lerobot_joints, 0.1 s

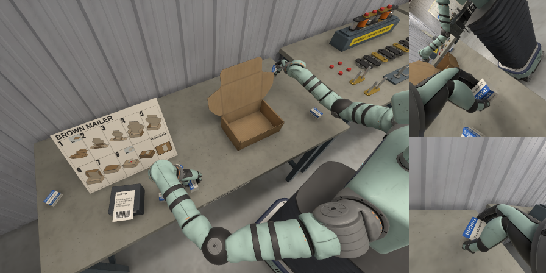R joints 47 28 4 63 10 -66 89, 711 -436 86, 51 6 -86, 48 -85 23, 51, tips 13 8 105, 18 71 105, 3 71 105. L joints 50 65 -35 67 148 -117 -60, 489 383 81, 0 1 -100, 29 96 1, 27, tips 13 -19 105, 17 -59 105, 3 -59 105. Torso joints 233. Base. Camera 206 541 896, 43 -36 -83, -66 -75 -2
{"right_j1.pos": 47.2, "right_j2.pos": 28.4, "right_j3.pos": 3.8, "right_j4.pos": 62.6, "right_j5.pos": 10.1, "right_j6.pos": -65.9, "right_j7.pos": 89.3, "right_grip.pos": 63, "right_thumb_x.pos": 13.1, "right_thumb_y.pos": 7.9, "right_thumb_z.pos": 104.8, "right_index_x.pos": 17.8, "right_index_y.pos": 70.8, "right_index_z.pos": 105.5, "right_middle_x.pos": 3.4, "right_middle_y.pos": 71.2, "right_middle_z.pos": 105.1, "left_j1.pos": 49.5, "left_j2.pos": 64.7, "left_j3.pos": -35.2, "left_j4.pos": 67.5, "left_j5.pos": 148.5, "left_j6.pos": -116.9, "left_j7.pos": -59.5, "left_grip.pos": 34, "left_thumb_x.pos": 12.9, "left_thumb_y.pos": -19.2, "left_thumb_z.pos": 104.5, "left_index_x.pos": 17.2, "left_index_y.pos": -58.7, "left_index_z.pos": 105.0, "left_middle_x.pos": 3.4, "left_middle_y.pos": -59.3, "left_middle_z.pos": 105.0, "t1.pos": 233.2, "forward.pos": 0.0, "left.pos": 0.0, "turn_left.pos": 0.0}

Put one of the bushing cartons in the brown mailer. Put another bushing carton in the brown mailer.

{"right_j1.pos": 40.3, "right_j2.pos": 33.2, "right_j3.pos": 3.7, "right_j4.pos": 74.4, "right_j5.pos": 26.8, "right_j6.pos": -65.0, "right_j7.pos": 73.8, "right_grip.pos": 44, "right_thumb_x.pos": 14.9, "right_thumb_y.pos": 35.5, "right_thumb_z.pos": 99.5, "right_index_x.pos": 17.4, "right_index_y.pos": 53.7, "right_index_z.pos": 103.4, "right_middle_x.pos": 3.6, "right_middle_y.pos": 61.2, "right_middle_z.pos": 103.1, "left_j1.pos": 51.9, "left_j2.pos": 63.6, "left_j3.pos": -36.2, "left_j4.pos": 73.4, "left_j5.pos": 147.7, "left_j6.pos": -113.8, "left_j7.pos": -53.0, "left_grip.pos": 16, "left_thumb_x.pos": 15.0, "left_thumb_y.pos": -45.4, "left_thumb_z.pos": 95.4, "left_index_x.pos": 16.8, "left_index_y.pos": -40.3, "left_index_z.pos": 99.1, "left_middle_x.pos": 4.2, "left_middle_y.pos": -49.2, "left_middle_z.pos": 101.7, "t1.pos": 233.9, "forward.pos": 0.0, "left.pos": 0.1, "turn_left.pos": 0.0}
